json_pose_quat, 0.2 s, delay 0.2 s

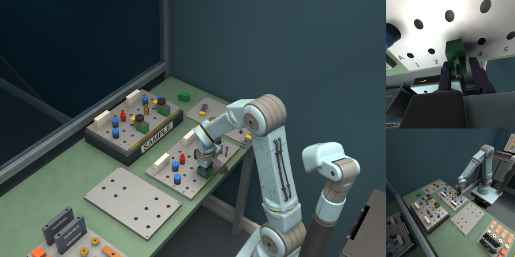R 429 -109 910, -1 0 -100, 0 -100 0, 33. Base. Camera -135 823 2070, 42 -63 -66, -81 -58 4
{"arm": {"position": [0.429, -0.109, 0.910], "rotation": [0.000, -1.000, -0.002, 0.004], "gripper": 0.033}, "base": [0.000, 0.000, 0.000]}

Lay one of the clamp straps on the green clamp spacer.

{"arm": {"position": [0.433, -0.112, 0.965], "rotation": [-0.002, -1.000, 0.003, 0.001]}}
